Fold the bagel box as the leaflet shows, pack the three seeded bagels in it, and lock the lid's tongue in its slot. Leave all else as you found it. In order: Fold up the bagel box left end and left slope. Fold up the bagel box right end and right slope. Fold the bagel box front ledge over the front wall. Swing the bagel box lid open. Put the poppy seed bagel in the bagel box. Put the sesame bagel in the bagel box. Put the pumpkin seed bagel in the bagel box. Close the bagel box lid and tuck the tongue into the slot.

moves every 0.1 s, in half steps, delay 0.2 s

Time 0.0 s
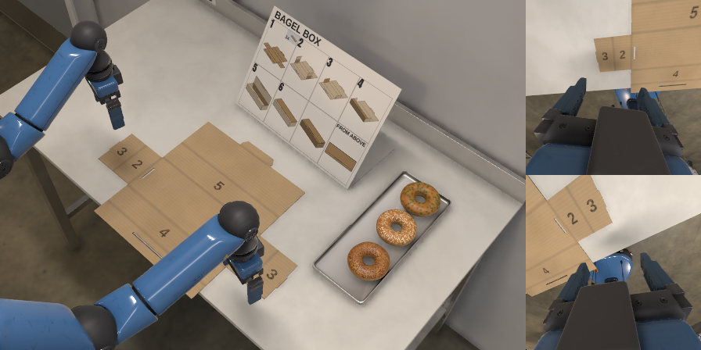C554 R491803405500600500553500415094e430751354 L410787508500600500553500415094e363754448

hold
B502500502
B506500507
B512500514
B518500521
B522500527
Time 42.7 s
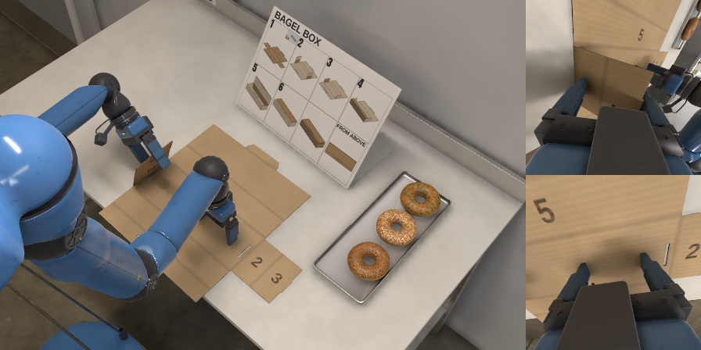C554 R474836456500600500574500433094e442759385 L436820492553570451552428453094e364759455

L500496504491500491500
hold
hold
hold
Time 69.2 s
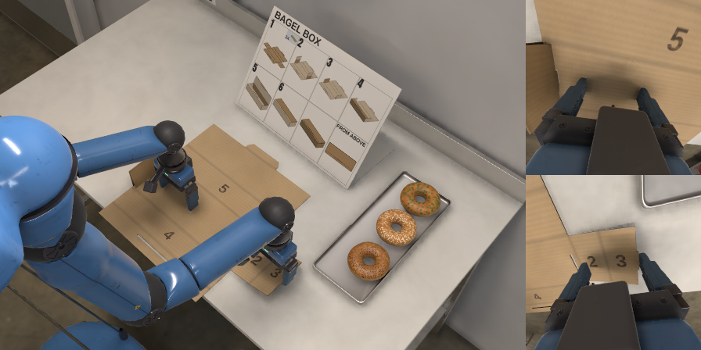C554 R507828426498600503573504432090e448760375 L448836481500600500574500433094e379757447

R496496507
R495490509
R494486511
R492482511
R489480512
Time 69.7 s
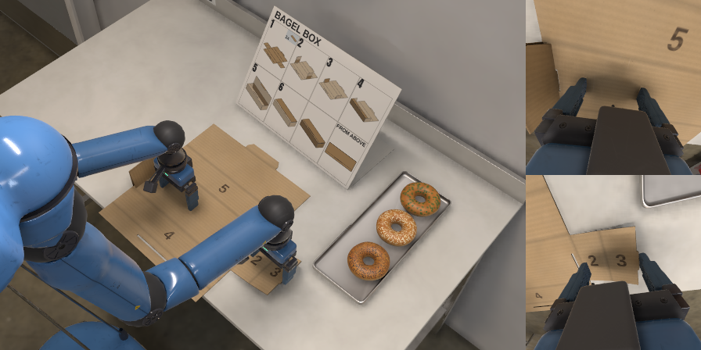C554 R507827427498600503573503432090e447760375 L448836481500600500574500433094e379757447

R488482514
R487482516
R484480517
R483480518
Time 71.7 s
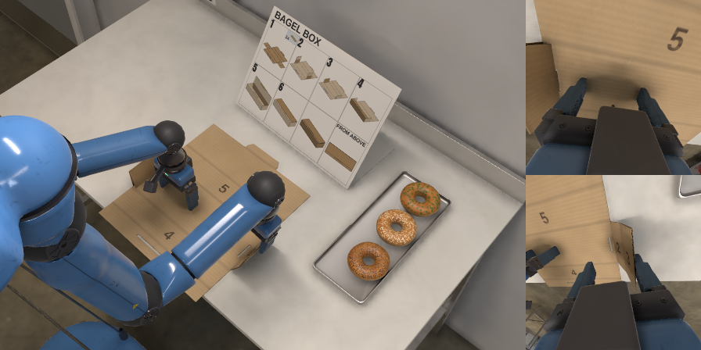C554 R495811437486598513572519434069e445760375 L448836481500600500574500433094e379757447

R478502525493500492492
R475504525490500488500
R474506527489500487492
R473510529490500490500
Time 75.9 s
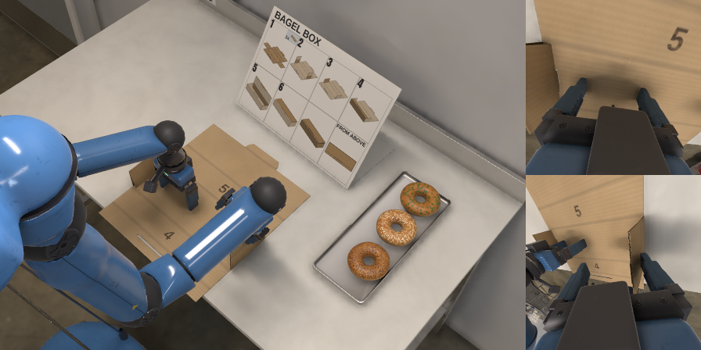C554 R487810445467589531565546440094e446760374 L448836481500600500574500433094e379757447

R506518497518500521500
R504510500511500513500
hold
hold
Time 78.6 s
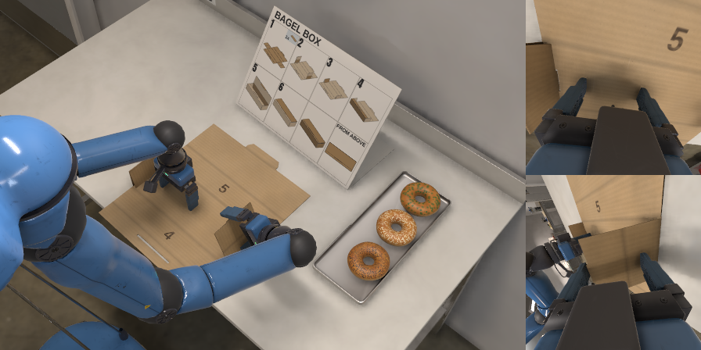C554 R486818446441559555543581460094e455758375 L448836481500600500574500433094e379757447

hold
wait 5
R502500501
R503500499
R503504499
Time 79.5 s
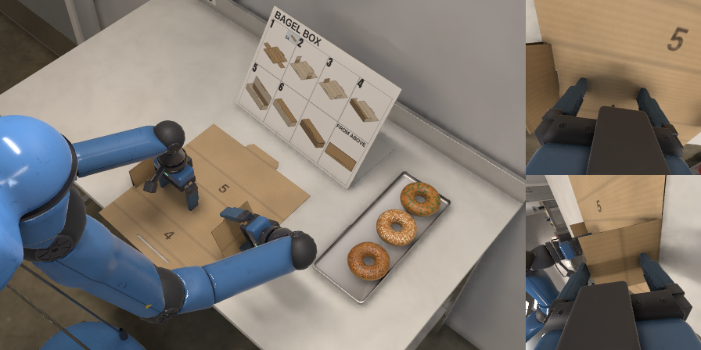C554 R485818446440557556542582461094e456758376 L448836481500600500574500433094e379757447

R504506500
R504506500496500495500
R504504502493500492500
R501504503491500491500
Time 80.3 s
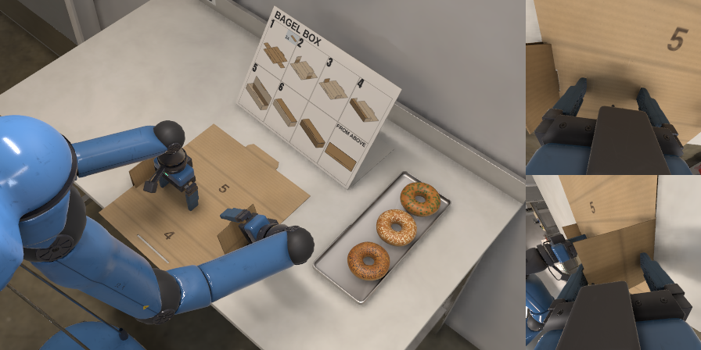C554 R486819445445565552548576456094e453759375 L448836481500600500574500433094e379757447

R501508503495500493500
R502504501497500496500
R501502503498500499500
hold
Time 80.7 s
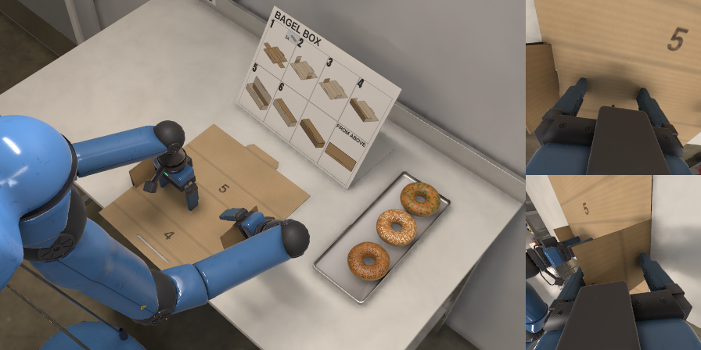C554 R486821445449571548552570452094e452759375 L448836481500600500574500433094e379757447

hold
R501494503506500506500
R500490504510500512500
R500490504511500513500
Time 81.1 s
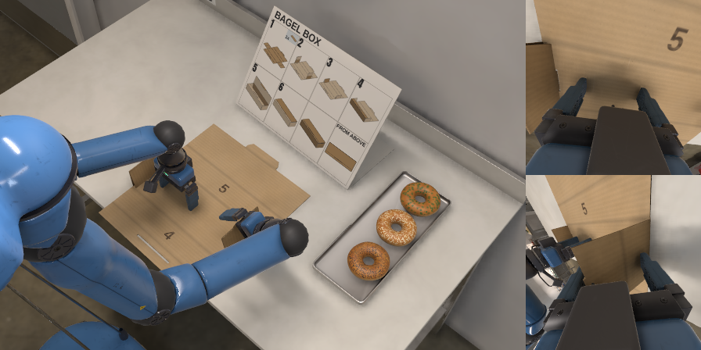C554 R486821445449572547553570451094e452759375 L448836481500600500574500433094e379757447

R500492504511500513500
R500494504511500513500
R501496503510500510500
R502502501
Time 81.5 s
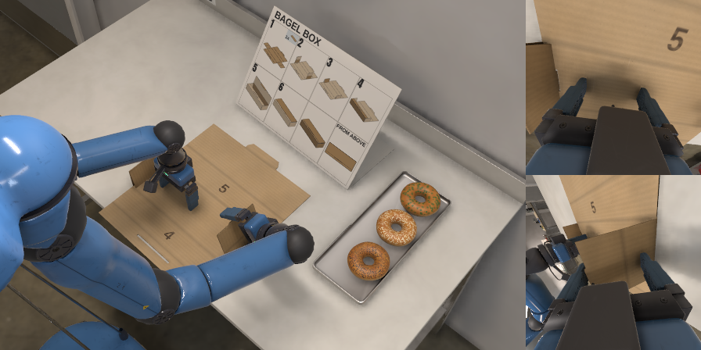C554 R486819446443563553546578457094e454759375 L448836481500600500574500433094e379757447

R502508501501500503500
R503510499
R505508498
R504506500
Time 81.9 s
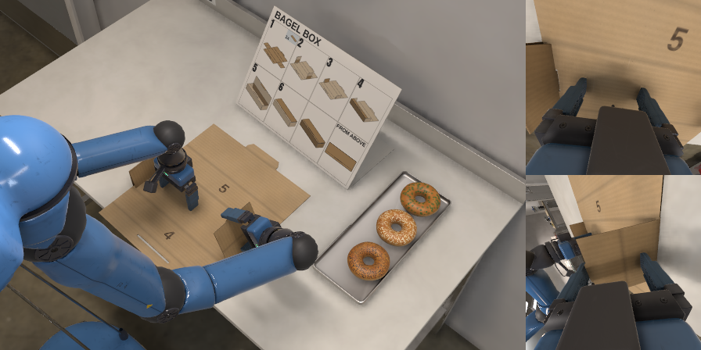C554 R486819446440557556542582461094e456758376 L448836481500600500574500433094e379757447

hold
hold
hold
R502506501496500495500
R501508503492500494500
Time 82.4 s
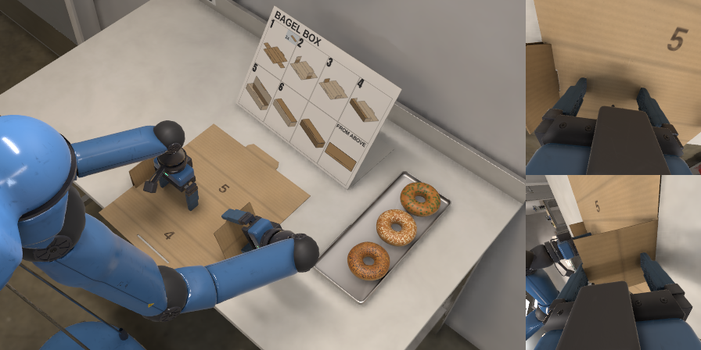C554 R486819445440557556542582462094e457758376 L448836481500600500574500433094e379757447

R501508503491500491500
R504510502490502490500
R503510499490502490500
R504510500490500490500
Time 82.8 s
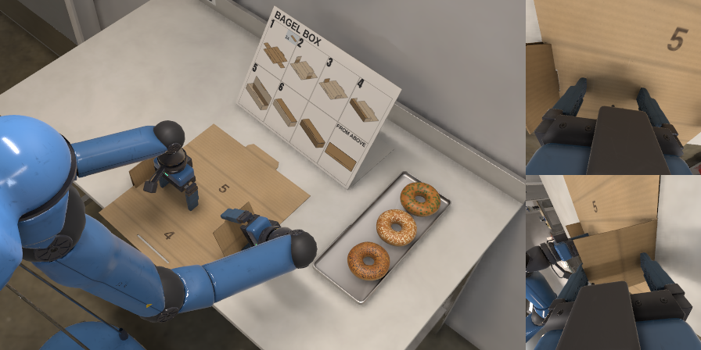C554 R486819445442561554546579459094e455758376 L448836481500600500574500433094e379757447

R503512499490500490500
R504514497490500490500
hold
hold
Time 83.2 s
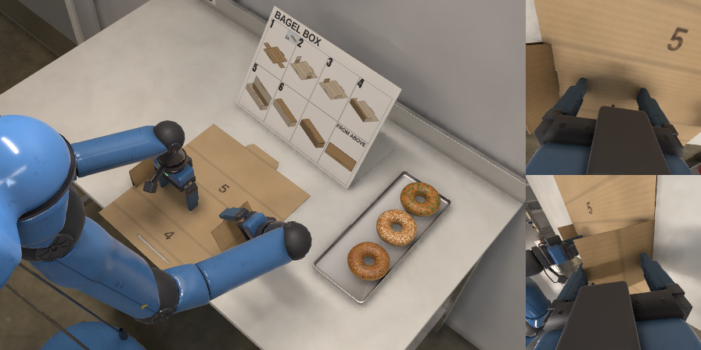C554 R486820446447568550551573454094e453759375 L448836481500600500574500433094e379757447

R503514499492500494500
R503518499487500486500
R503518499487502486500
R504518497488502489500
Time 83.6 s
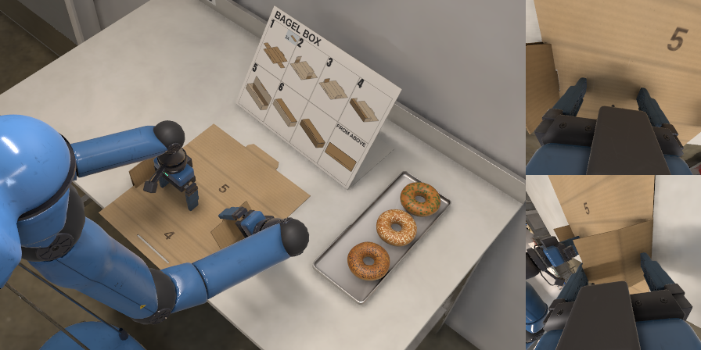C554 R486820446449572547553570452094e452759375 L448836481500600500574500433094e379757447

R504520497490500490500
R503520499490500490500
R502520501490500490500
R502520501491500491496
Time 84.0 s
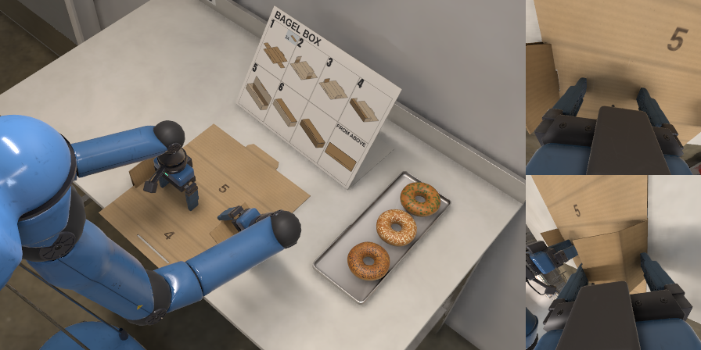C554 R486823446455579542558561446094e450760375 L448836481500600500574500433094e379757447

R502520501491500491500
R502520501490500490489
R503518499487500486500
R501516503486500484490
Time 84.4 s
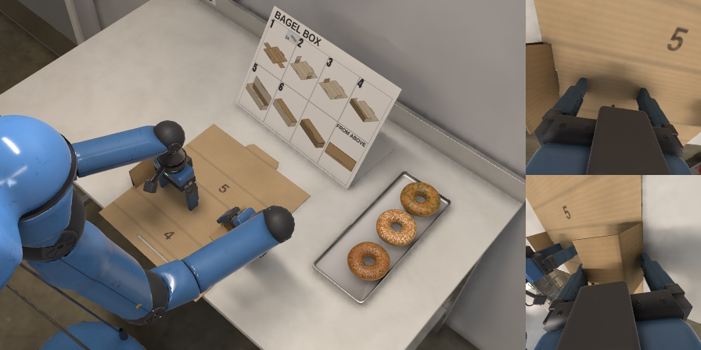C554 R486826446461585537562553443094e448760375 L448836481500600500574500433094e379757447

R502516501483500482490
R502516501483500482490
R502516501483500482500
R502514501481500481492
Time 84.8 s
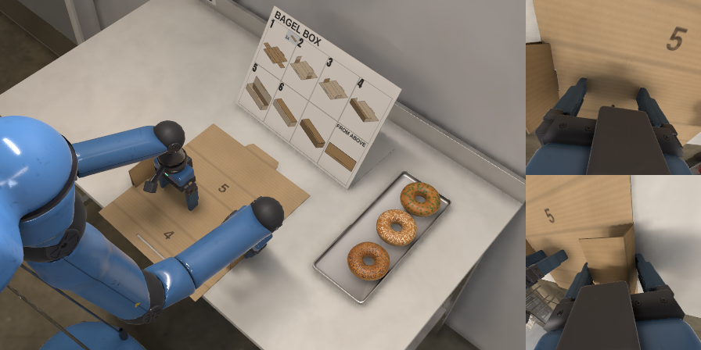C554 R487829445473593526568538437076e446760376 L448836481500600500574500433092e379757447

R503514499481500481500
R503512499483500482490
R505514498486500484500
R505514498489500487490
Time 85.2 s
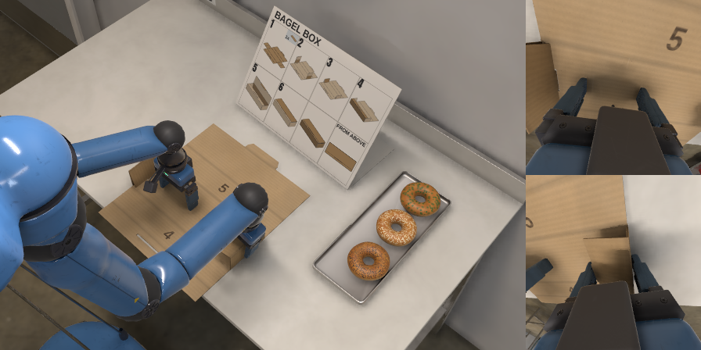C554 R487832444488599511572517433064e444760377 L448836481500600500574500433092e379757447

R505512498492500494490
R505510498496500498490
R506506497498500499490
R506504497500500500490
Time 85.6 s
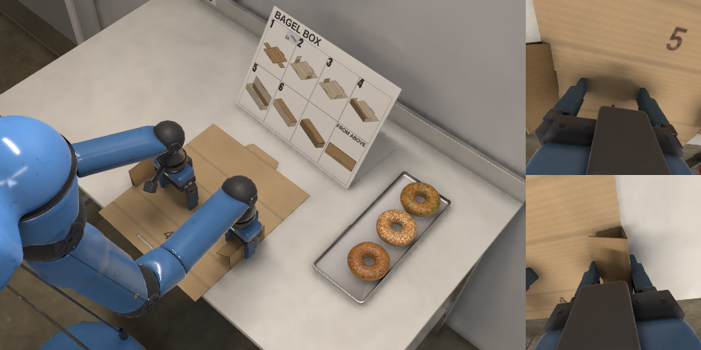C554 R489834443498600502573502432052e444760379 L448836481500600500574500433092e379757447

R506502497504500502490
R507500495506500506490
R507498495507500508500
R505496498508500511495
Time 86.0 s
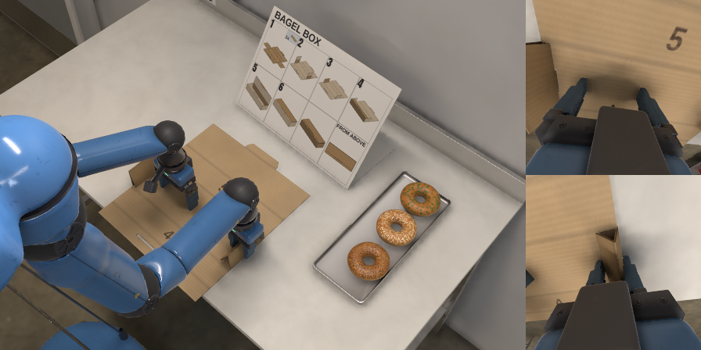C554 R490835442498600502573503432035e444760378 L448836481500600500574500433092e379757447

R505496498510500512500
R503494499511500513495
R503494499510500510500
R502494501509500509500
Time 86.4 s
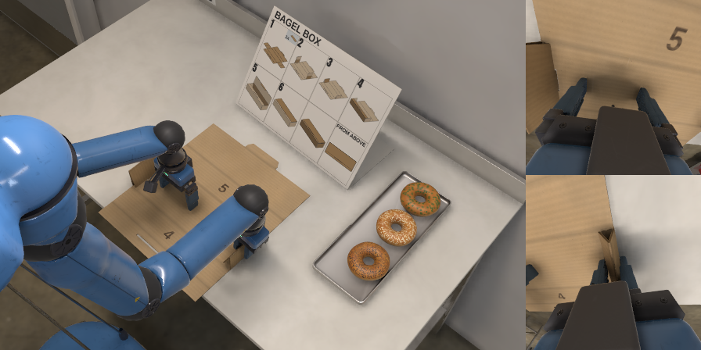C554 R491834441491599509573513433025e445760377 L448836481500600500574500433092e379757447

R502496501506500506500
hold
hold
hold
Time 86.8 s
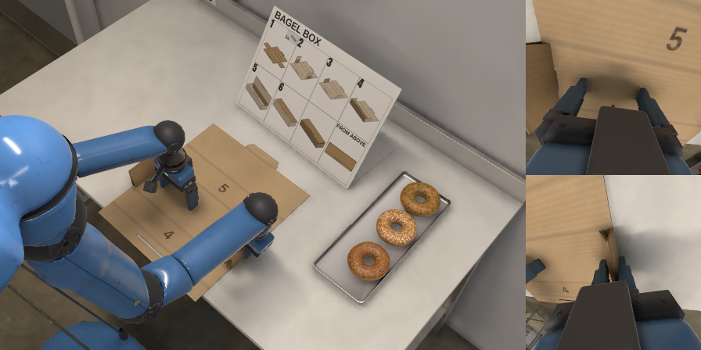C554 R491833440484598516572522434021e446760376 L448836481500600500574500433092e379757447

hold
hold
R502498501499500502500
hold
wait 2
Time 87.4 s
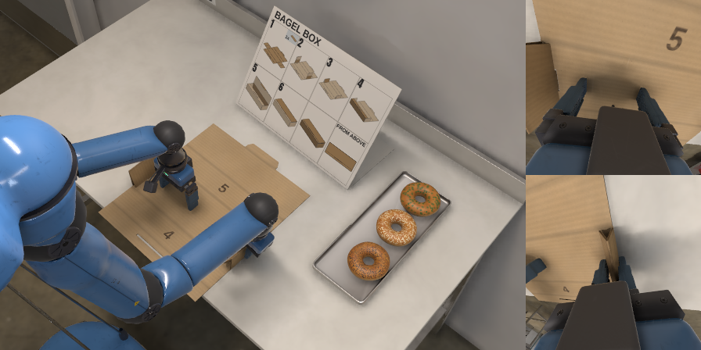C554 R491833440484597515572522434021e446760376 L448836481500600500574500433093e379757447

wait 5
R502502501
hold
R504502500
R504504500
R504504500
R504504500
R504504500
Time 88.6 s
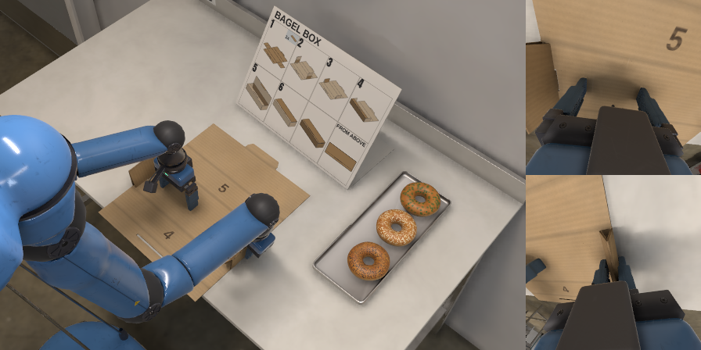C554 R492833440484597516572523434020e446760376 L448836481500600500574500433093e379757447

R503504499
R503506499
R503506499
R503504499
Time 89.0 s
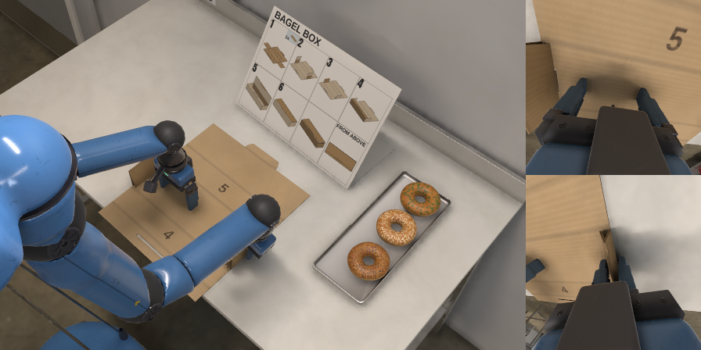C554 R492833440484597516572523434020e446760376 L448836481500600500574500433093e379757447

R503504499
R503506499
hold
R504502502
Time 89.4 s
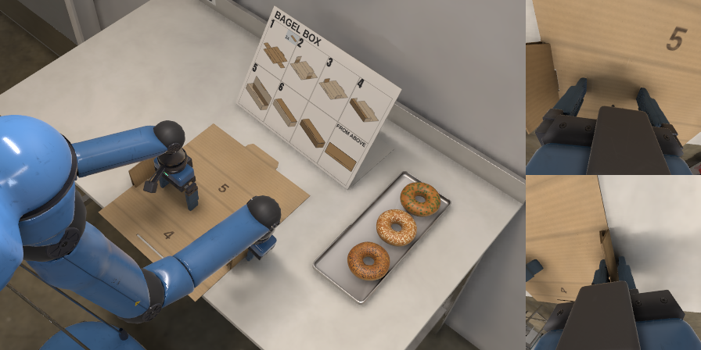C554 R493834439484597516572523434020e446760376 L448836481500600500574500433093e379757447

hold
hold
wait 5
R502502501496500495500
R503502499491500491500
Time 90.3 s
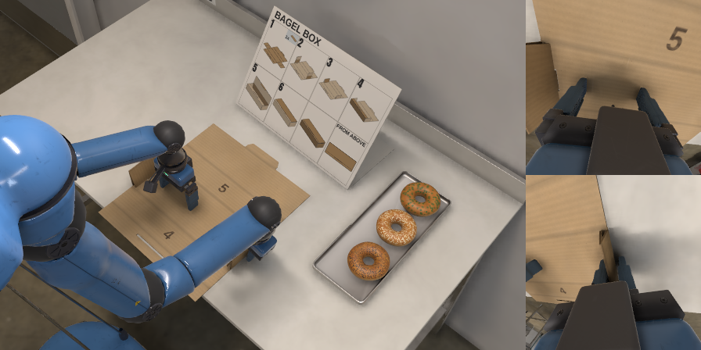C554 R493834439483597515572523434020e447760376 L448836481500600500574500433093e379757447

R502502501490500488500
R502502501490500490500
R502502501491500491500
R502502501491500491500
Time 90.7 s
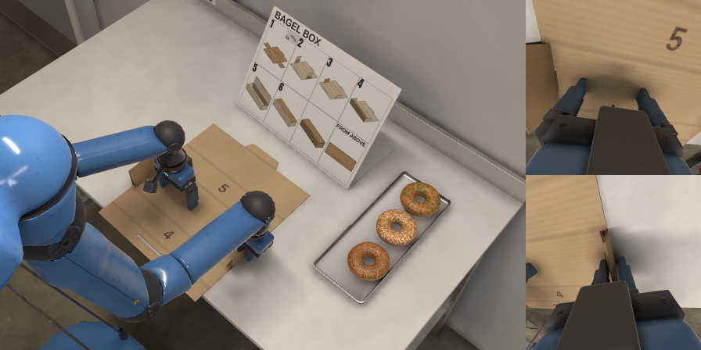C554 R493834439490599510573514433020e445760376 L448836481500600500574500433093e379757447

R502504501490500490500
R502504501490500490500
R501504503491500491500
R501504503491500491500
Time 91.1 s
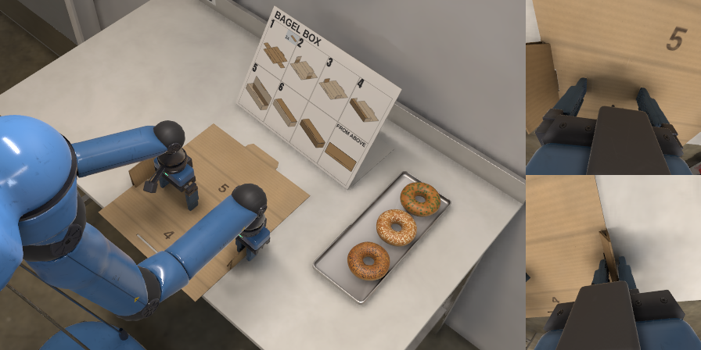C554 R493834439498600503573504432021e445760377 L448836481500600500574500433093e379757447

R498504504493500492500
R498504504494500494500
R497504505
R497502505496500498500
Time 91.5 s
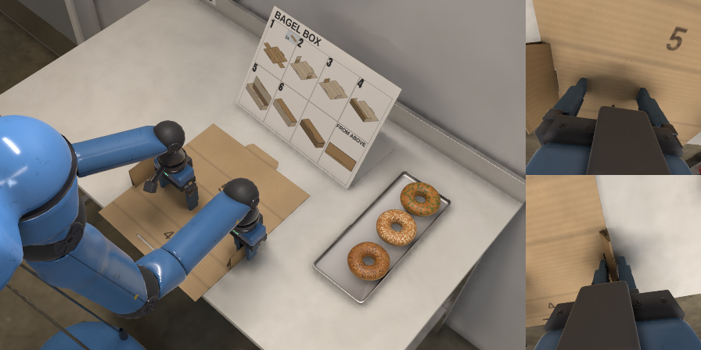C554 R493834439504600497573495432021e444760378 L448836481500600500574500433093e379757447

R497502505496500498500
R496502507
hold
R500500504
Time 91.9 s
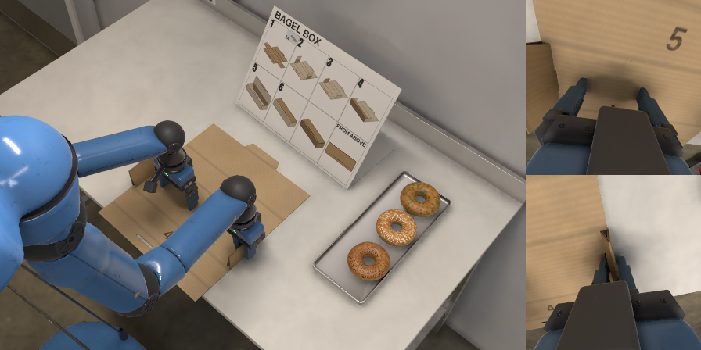C554 R492834440506600495573492432021e444760379 L448836481500600500574500433093e379757447

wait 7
R501500503504500502508
R502498501506500506522
R502494501505500507500
R501486503505500507524
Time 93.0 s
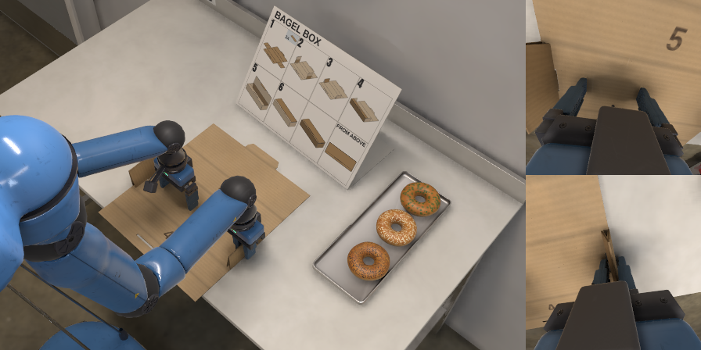C554 R492834440504600497573495432020e444760379 L448836481500600500574500433093e379757447

R498472504
R499456502
R492444498503500504500
R484438492506500506500
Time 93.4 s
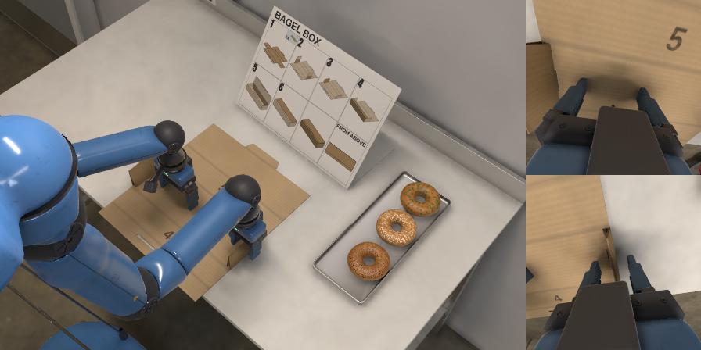C554 R492829440501600500573500432050e444760378 L448836481500600500574500433093e379757447

R474448481513500500500
R468464474518500496500
R480482483511500497500
R493496496
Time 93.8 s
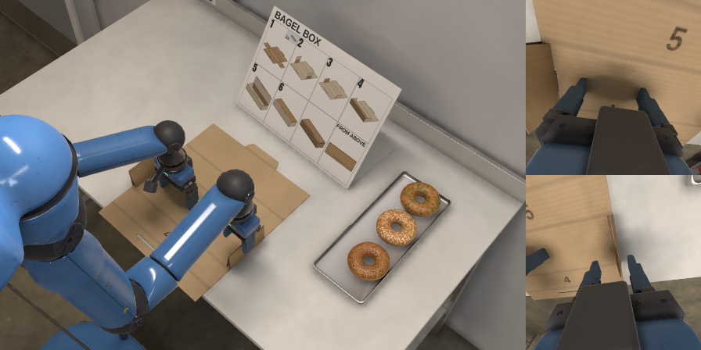C554 R487817437500600508573505432050e439762371 L448836481500600500574500433093e379757447

hold
hold
hold
hold
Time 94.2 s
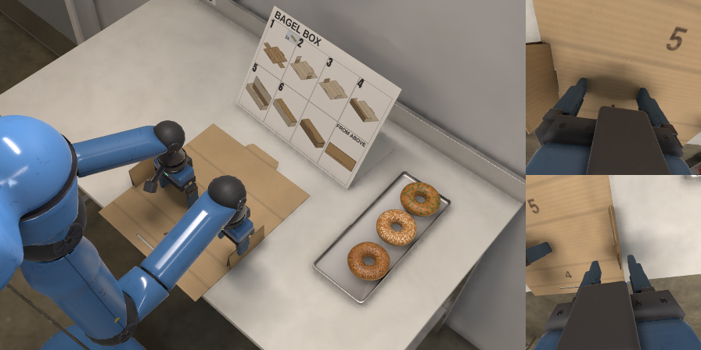C554 R485815435501599511574507433050e435762366 L448836481500600500574500433093e379757447

hold
hold
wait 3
R492504489506498510500 L497504496
R482508475510498519500 L497494494
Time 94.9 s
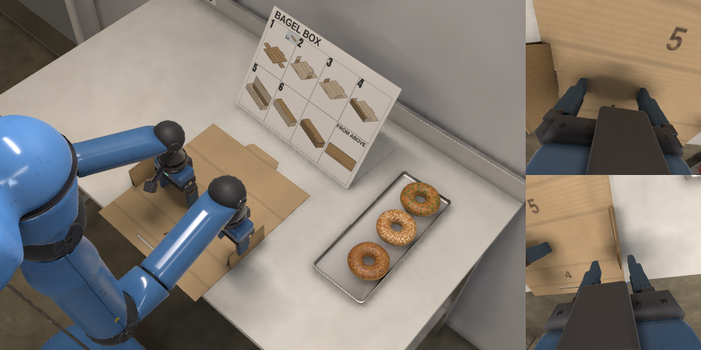C554 R485815435501599511573507433050e435762367 L448836481500600500574500433093e379757447

R479506466514498521500 L499484493
R479502466514498521500 L502478488
R479504466513498523500 L502484462
R479506466513498523500 L502492436
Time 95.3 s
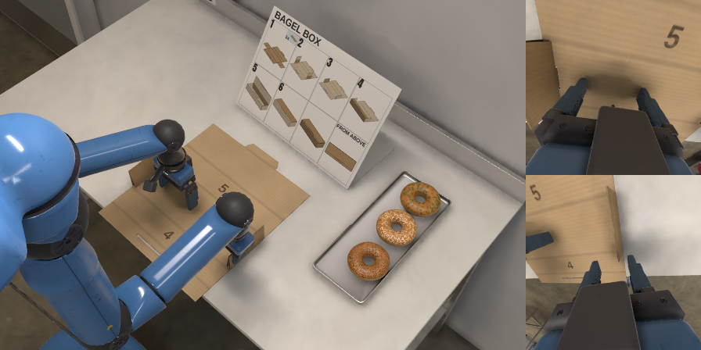C554 R482817430488597519573522435050e433763363 L449834480500600500574500433093e378758446

R478506468511500522500 L504494425
R478508468511500522500 L504494425
R476512469514498521500 L504498432
R472514472517498520500 L508502438
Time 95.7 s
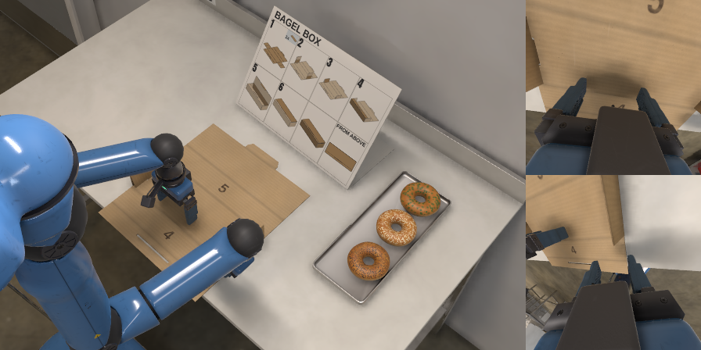C554 R477818422471592528568540438050e429763360 L449831466500600500574500433093e375759442

R471516473517500520500 L507506440
R471518473517500520500 L506508442
R473516474519500519500 L507506440
R473514474519500519500 L506504442
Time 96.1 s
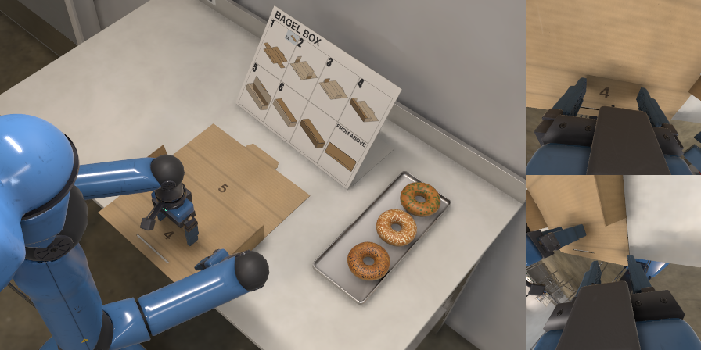C554 R471821416457581539560558445050e425762358 L451832452500600500574500433093e373760438

R473514474517500520500 L502508462
R475514475515500519500 L502512483
R483518484510500512500 L502514492
R493524496 L500512496
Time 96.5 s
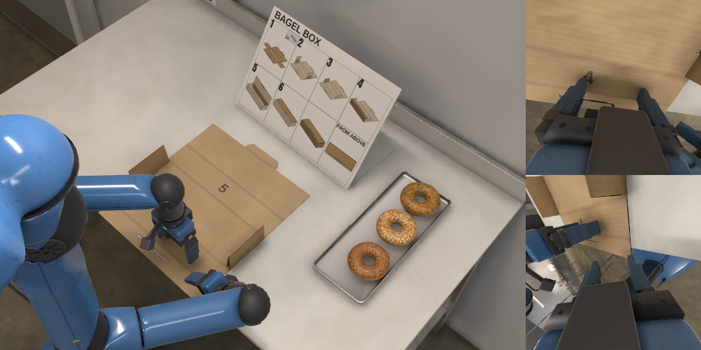C554 R465824410445567550550574455050e423762359 L451834442500600500574500433093e373760435

R499526502 L499510497
R499522502 L501508498
R500514500 L499510497
R500504500 L498514499
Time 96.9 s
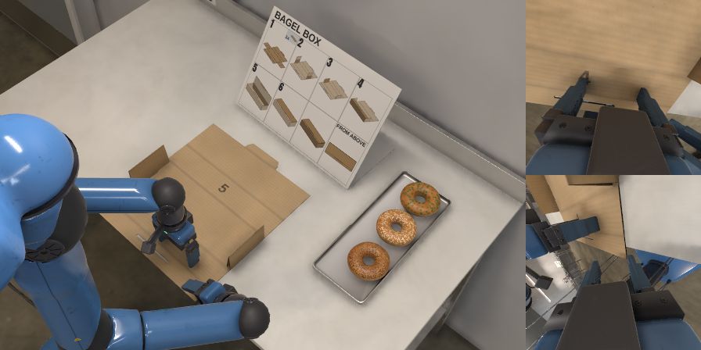C554 R463829409443564552547577457050e425762360 L452836441500600500574500433093e374760435

hold
hold
hold
hold
hold
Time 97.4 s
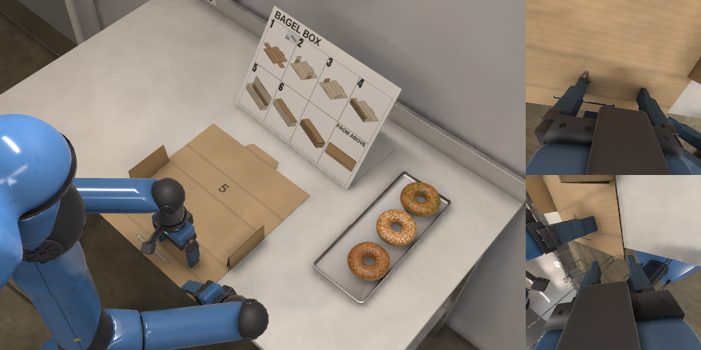C554 R463830409443564551548577457050e425762360 L452836441500600500574500433093e374759435

R504500500
hold
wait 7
R492512507
R482522513
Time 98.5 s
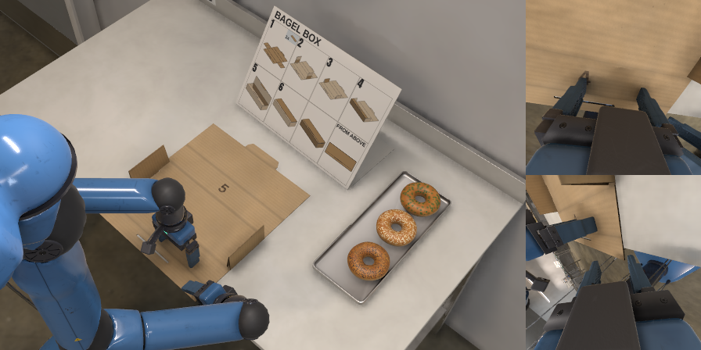C554 R463830409443564551548577457050e425762360 L452836441500600500574500433093e374760435

R478522516
R482516513
R489504508
R496492503
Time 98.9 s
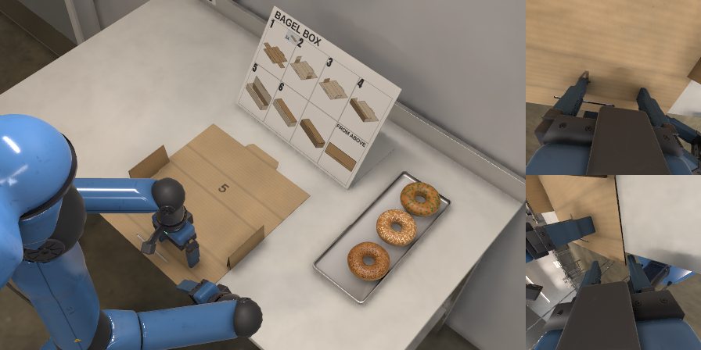C554 R459834412443564551548577457050e424762359 L452836441500600500574500433093e374760435

R500488500
R501486498
R502482501
R504480502
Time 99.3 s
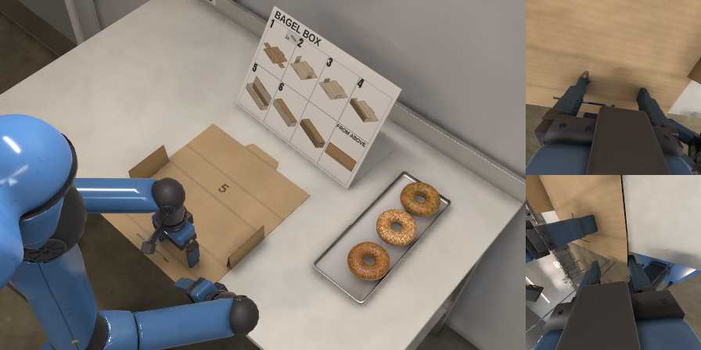C554 R458833412443565551548576456052e423762359 L452836441500600500574500433093e374760435

R505480503
R504482505
R504488505
hold
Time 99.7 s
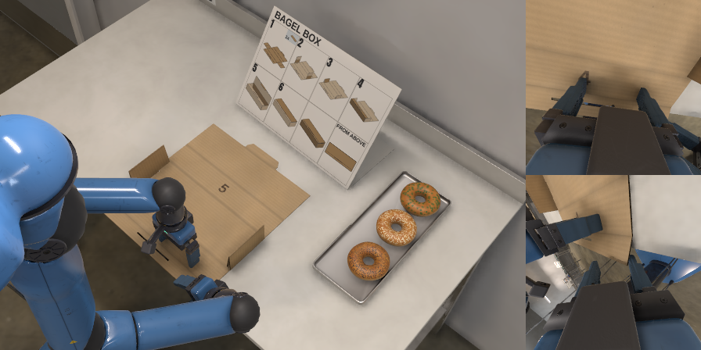C554 R459830412443565551547576456053e422762358 L452836441500600500574500433093e374760435

hold
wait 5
R504488505
R505484507
R507482508
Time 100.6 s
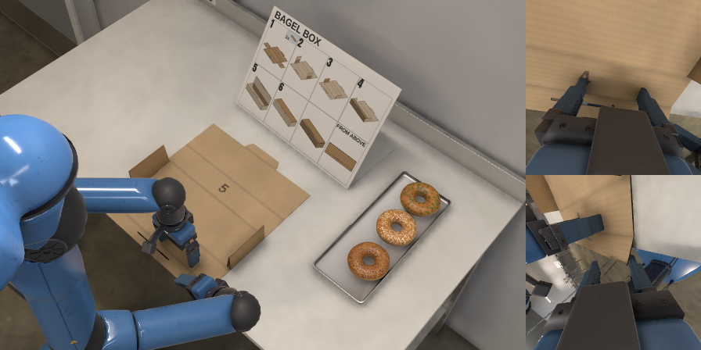C554 R459829413443565551547576456053e422762358 L452836441500600500574500433093e374760435

R508482511
R510484512
R510484512
R511484513
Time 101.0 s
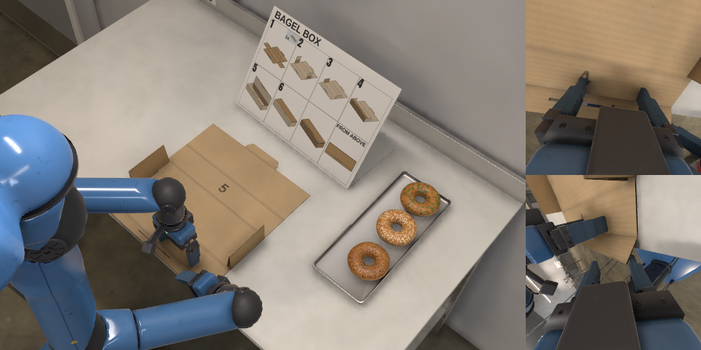C554 R460827414443565551547576456053e422762358 L452836441500600500574500433093e374760435

R510486515
R508490511
hold
hold
